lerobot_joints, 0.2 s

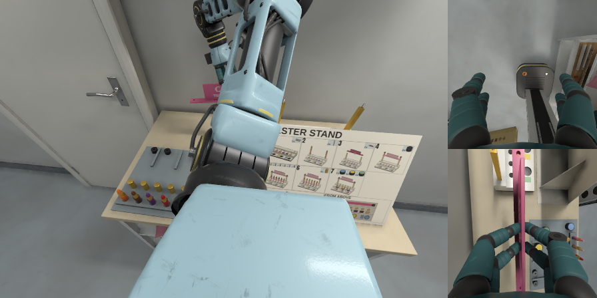R joints 19 135 -66 78 -48 91 36, 105 -664 278, -34 17 -92, 2 98 18, 0, tips 18 -7 129, 19 7 131, -19 6 130, -19 -8 130. L joints 49 47 -67 120 -117 96 -24, 383 149 62, 0 0 -100, 0 -100 0, 112, tips 19 66 131, 19 -66 131, -19 -66 131, -19 66 131. Torso joints 753. Base. Head -83 48. Camera 61 -80 601, 8 -66 -75, -99 -12 0
{"right_j1.pos": 19.1, "right_j2.pos": 134.7, "right_j3.pos": -65.5, "right_j4.pos": 77.7, "right_j5.pos": -48.1, "right_j6.pos": 91.1, "right_j7.pos": 35.7, "right_grip.pos": 0, "right_thumb_x.pos": 18.1, "right_thumb_y.pos": -7.1, "right_thumb_z.pos": 129.5, "right_index_x.pos": 18.6, "right_index_y.pos": 6.7, "right_index_z.pos": 131.0, "right_middle_x.pos": -18.6, "right_middle_y.pos": 6.0, "right_middle_z.pos": 130.1, "right_ring_x.pos": -18.6, "right_ring_y.pos": -8.1, "right_ring_z.pos": 129.6, "left_j1.pos": 49.2, "left_j2.pos": 46.7, "left_j3.pos": -66.8, "left_j4.pos": 119.6, "left_j5.pos": -117.3, "left_j6.pos": 95.8, "left_j7.pos": -24.2, "left_grip.pos": 100, "left_thumb_x.pos": 18.6, "left_thumb_y.pos": 66.1, "left_thumb_z.pos": 131.0, "left_index_x.pos": 18.6, "left_index_y.pos": -66.1, "left_index_z.pos": 131.0, "left_middle_x.pos": -18.6, "left_middle_y.pos": -66.1, "left_middle_z.pos": 131.0, "left_ring_x.pos": -18.6, "left_ring_y.pos": 66.2, "left_ring_z.pos": 131.0, "t1.pos": 752.9, "forward.pos": 0.0, "left.pos": 0.0, "turn_left.pos": 0.0, "pan.pos": -83.2, "tilt.pos": 48.3}

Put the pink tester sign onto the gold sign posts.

{"right_j1.pos": 22.1, "right_j2.pos": 134.6, "right_j3.pos": -72.1, "right_j4.pos": 67.3, "right_j5.pos": -50.0, "right_j6.pos": 93.3, "right_j7.pos": 25.2, "right_grip.pos": 0, "right_thumb_x.pos": 18.2, "right_thumb_y.pos": 20.6, "right_thumb_z.pos": 110.7, "right_index_x.pos": 18.6, "right_index_y.pos": -35.1, "right_index_z.pos": 94.0, "right_middle_x.pos": -18.6, "right_middle_y.pos": -32.8, "right_middle_z.pos": 96.1, "right_ring_x.pos": -18.6, "right_ring_y.pos": 30.7, "right_ring_z.pos": 97.1, "left_j1.pos": 49.3, "left_j2.pos": 46.7, "left_j3.pos": -66.8, "left_j4.pos": 119.6, "left_j5.pos": -117.3, "left_j6.pos": 95.8, "left_j7.pos": -24.2, "left_grip.pos": 100, "left_thumb_x.pos": 18.6, "left_thumb_y.pos": 66.1, "left_thumb_z.pos": 131.0, "left_index_x.pos": 18.6, "left_index_y.pos": -66.2, "left_index_z.pos": 131.0, "left_middle_x.pos": -18.6, "left_middle_y.pos": -66.1, "left_middle_z.pos": 131.0, "left_ring_x.pos": -18.6, "left_ring_y.pos": 66.2, "left_ring_z.pos": 131.0, "t1.pos": 753.0, "forward.pos": 0.1, "left.pos": 0.1, "turn_left.pos": 0.0, "pan.pos": -83.1, "tilt.pos": 48.3}
